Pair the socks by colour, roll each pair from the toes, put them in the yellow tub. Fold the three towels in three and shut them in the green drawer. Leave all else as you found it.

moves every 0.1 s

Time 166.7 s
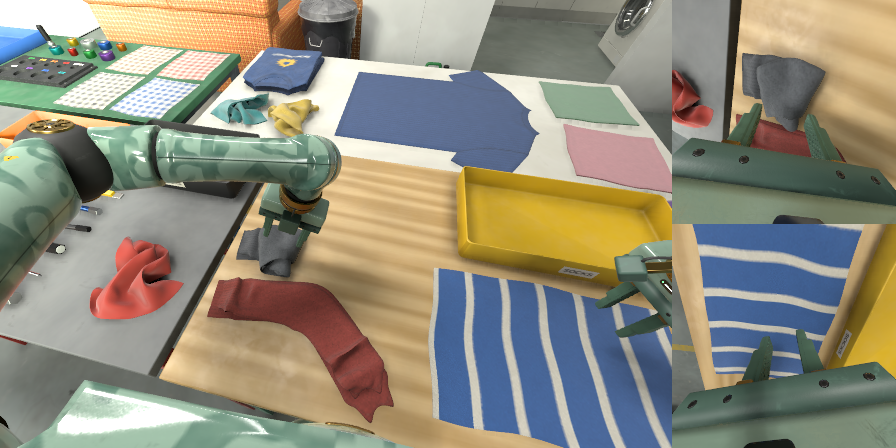C552 R606609289500600500486500599033e638543225 L475622336465593506592536484058e425555318 E510552

L509512499502500510500
L506510499501500506500
L502510499501500503500
L500510499
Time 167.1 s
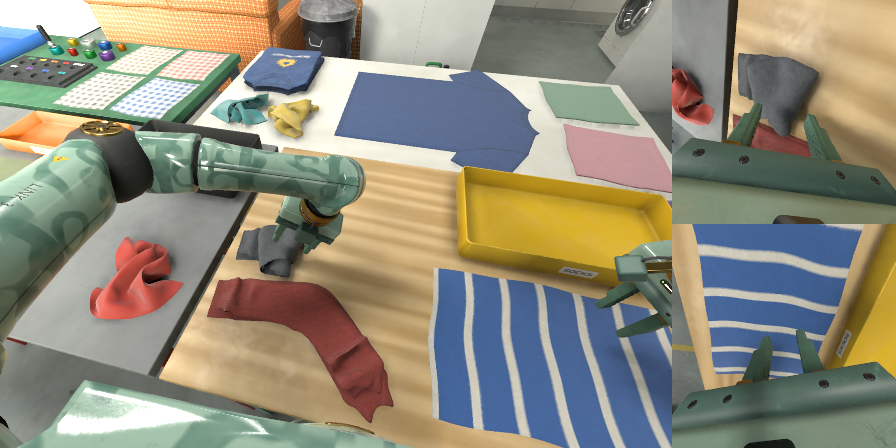C552 R606609289500600500486500599033e637543225 L477627336455589508587546485058e434557319 E510552

L499510499
L499509500e498511497
L498508500
L497508500
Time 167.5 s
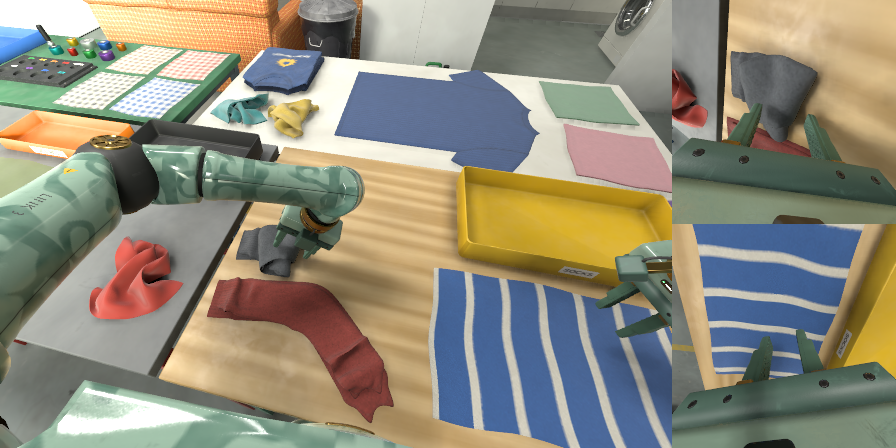C552 R606609289500600500486500599033e638543225 L477631336455589508587546485058e434561317 E510552

L498508500
L498507500
L498505501
L498504500
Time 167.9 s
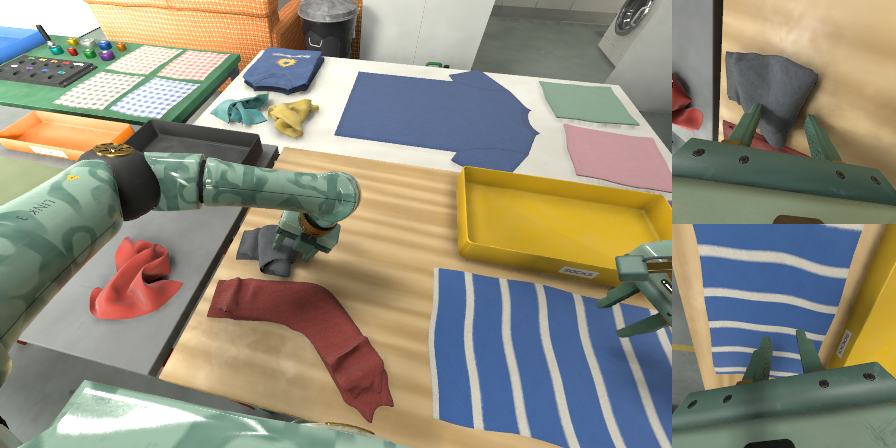C552 R606609289500600500486500599033e638543225 L476634336455589508588546485058e433563317 E510552

L498503499
hold
hold
L496503500499500500482
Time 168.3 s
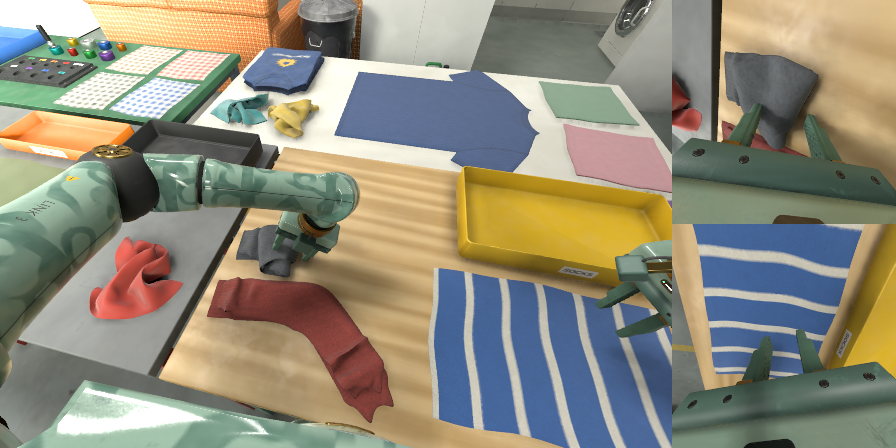C552 R606609289500600500486500599033e637543225 L476634336456589508588545485058e433563317 E510552

L494503500
L494503500
hold
hold
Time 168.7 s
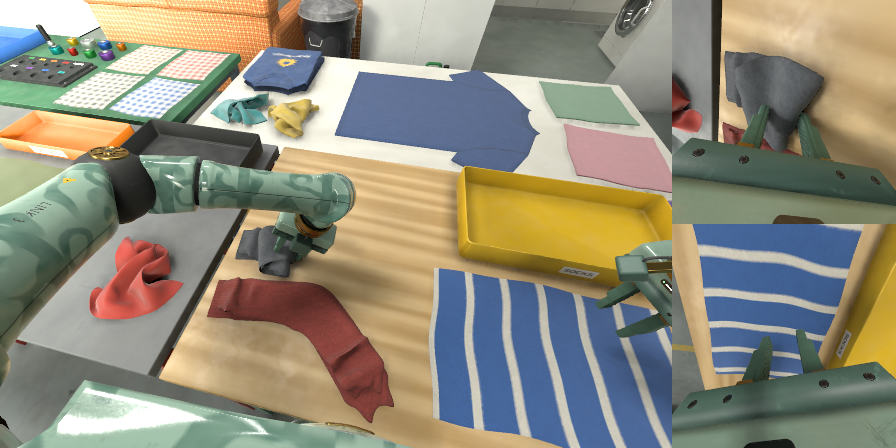C552 R606609289500600500486500599033e638543225 L474635336455589508588545484040e432563316 E510552

hold
hold
hold
L498500500501500500490
L496501500501500500490
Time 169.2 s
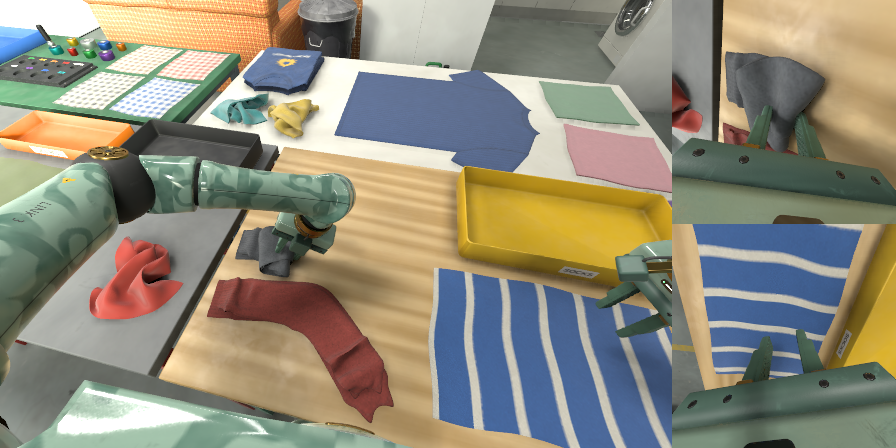C552 R606609289500600500486500599033e638543225 L474635336455589508588545485030e431563316 E510552

L496501500500500500490
hold
hold
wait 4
L498500500500500500478
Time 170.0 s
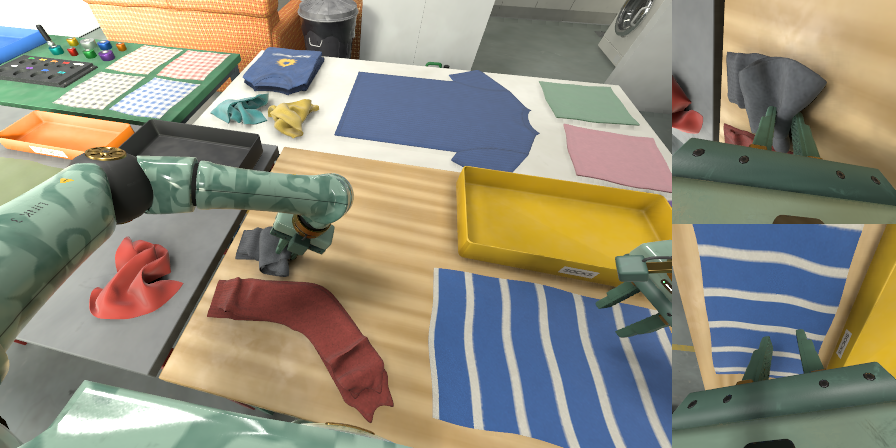C552 R606609289500600500486500599033e638543225 L473635336455589508588545485022e431564316 E510552

L496500500
L496501500
L498501500
hold
hold
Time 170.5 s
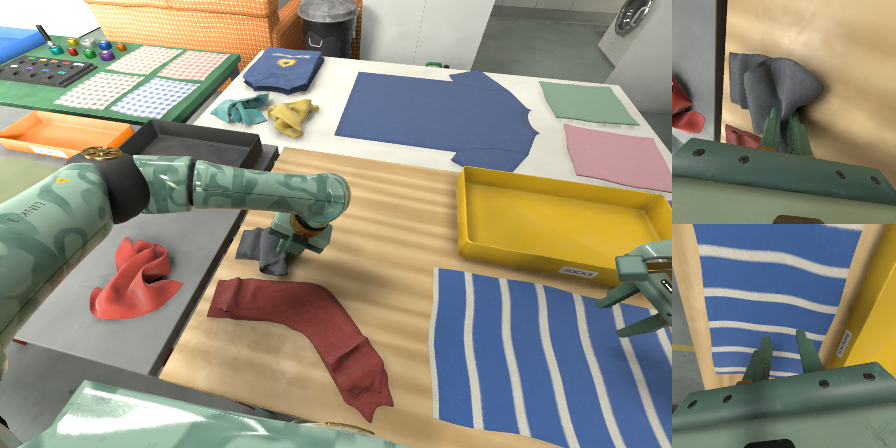C552 R606609289500600500486500599033e638543225 L472635337455589508588545485011e430563316 E510552

hold
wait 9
L503500500
L507499500500500499500
L511499501499500498500
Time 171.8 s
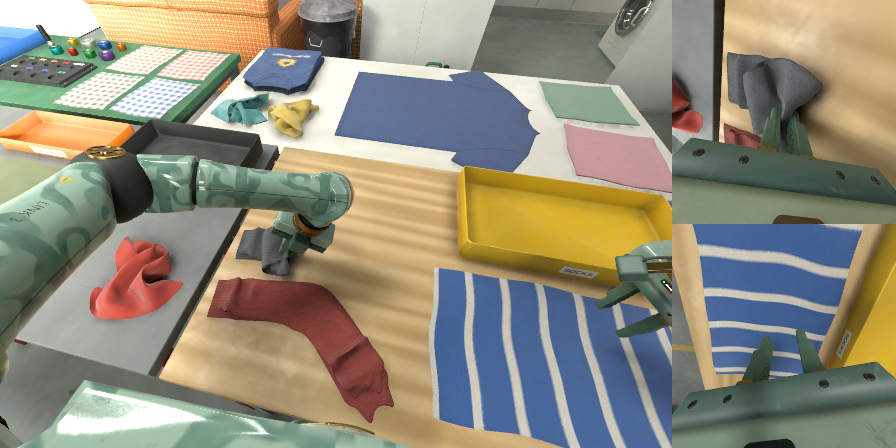C552 R606609289500600500486500599033e638543225 L474635337456590508588545485011e431563316 E510552

L513498501499500497500
L514498501500501497500
L514498501500501497500
L513498501499500497500
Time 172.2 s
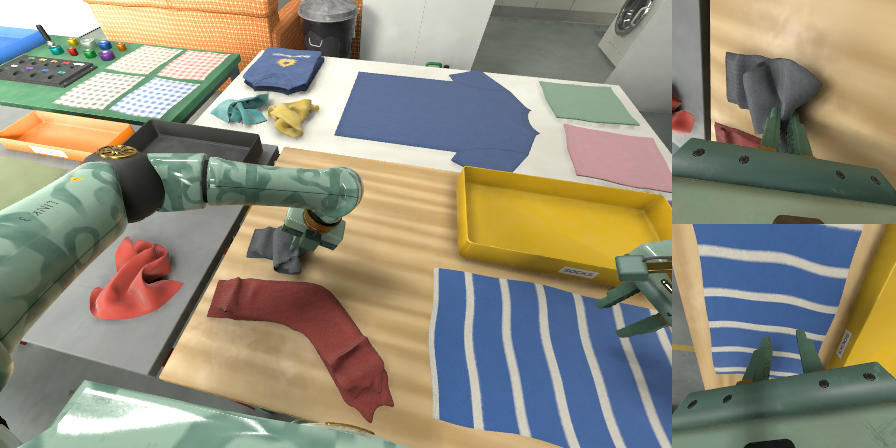C552 R606609289500600500486500599033e638543225 L480634337460591507590541484011e434563317 E510552

L513498502499500497500
L513499502500500497500
L513499502500500496500
L511499501
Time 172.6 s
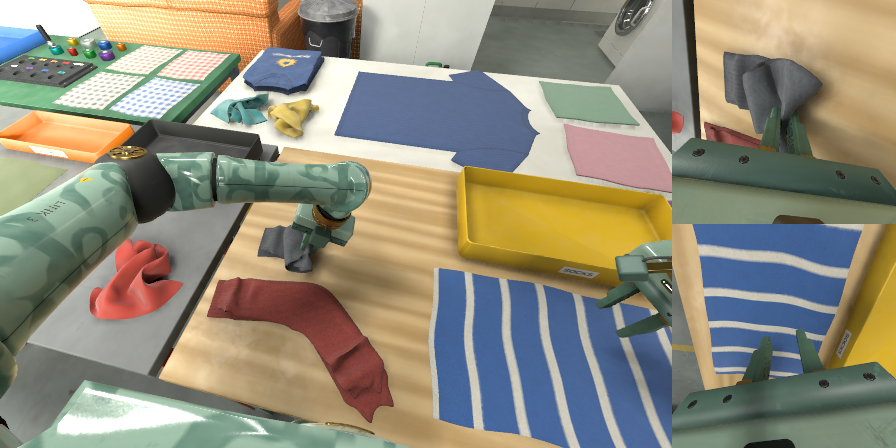C552 R606609289500600500486500599033e638543225 L486633338465593506592536484011e437564317 E510552

L507499501500500498500
hold
L501500500
hold
hold
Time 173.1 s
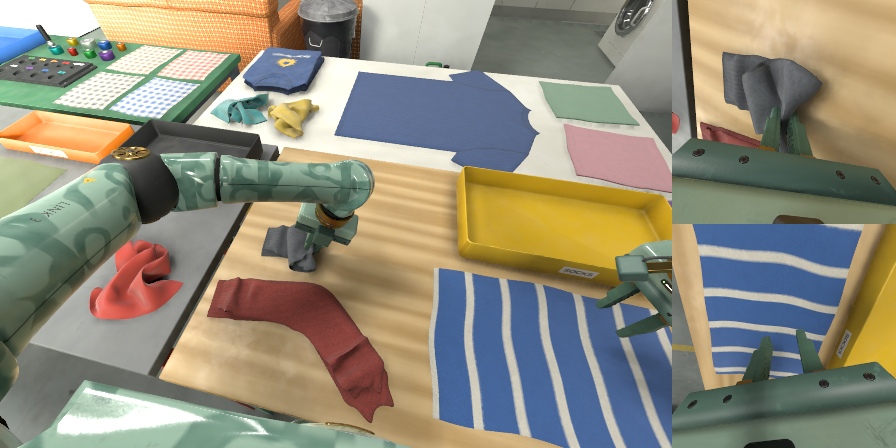C552 R606609289500600500486500599033e638543225 L488633338466594506592535484011e438564317 E510552

L499497500499500497500
L499494500499500493500
L497491500499499490500
L496490500498499489500
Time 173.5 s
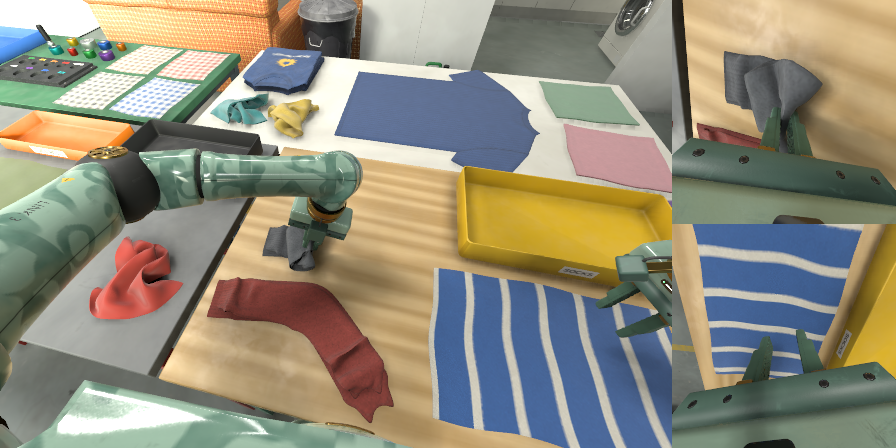C552 R606609289500600500486500599033e638543225 L487631339476597505596524484011e433564316 E510552

L496490500498500488500
L496491500498500488500
L495492501498499488500
L493492501498498487500
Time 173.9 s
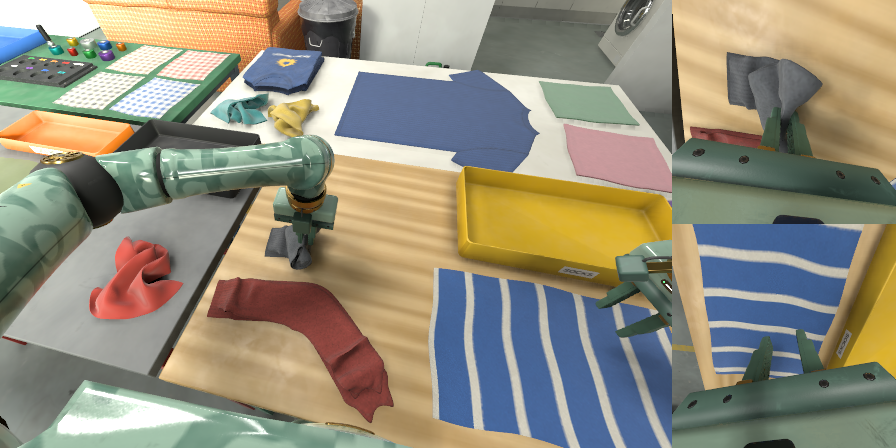C552 R606609289500600500486500599033e638543225 L485627339494600501599506484011e421564314 E510552

L491492500498498486500
L491493500498498485500
L490494501498498485500e472508484
L489495501498499485500
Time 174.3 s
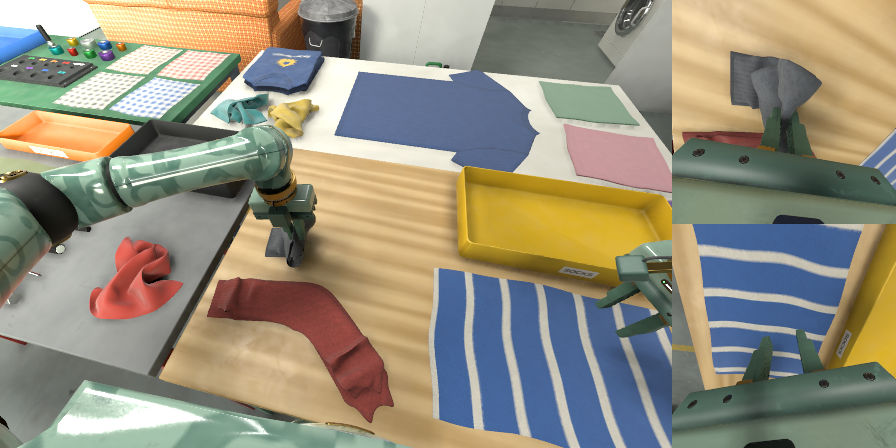C552 R606609289500600500486500599033e638543225 L481624339517599498598483487011e408566308 E510552

L489497501498499486500
L489499501498498485500
L489500501499497485500
L488500501499497485500
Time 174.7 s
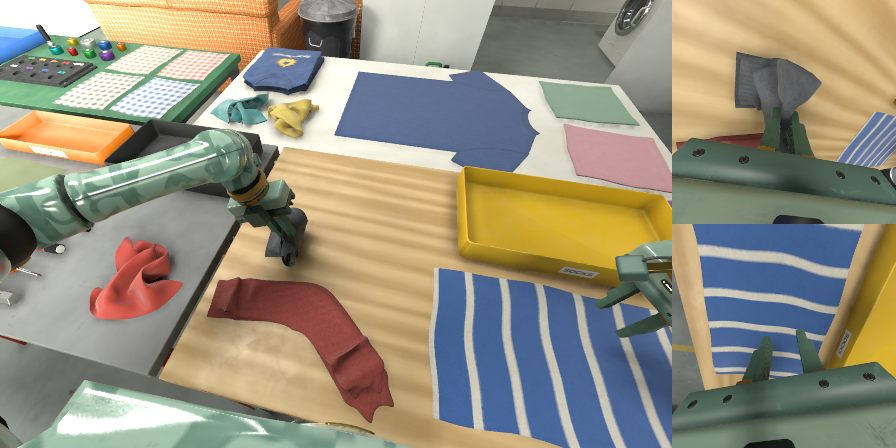C552 R606609289500600500486500599033e638543225 L476623340538592497592462491011e397568300 E510552

L487500501499498485500
L488501501499498486500
L490503501499498488500
L491505501500498490500
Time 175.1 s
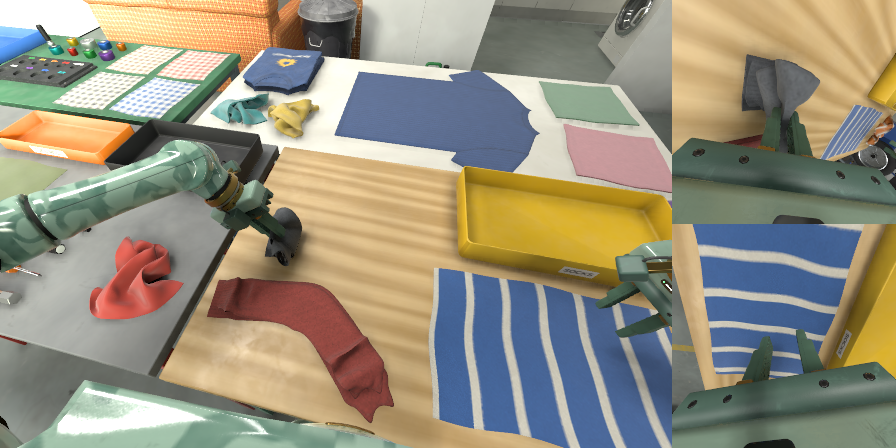C552 R606609289500600500486500599033e638543225 L471625341555583497583445494010e390570293 E510552

L490508501500498490500
L491509501499498490500
L492510501499499491500
L493511500500499492500
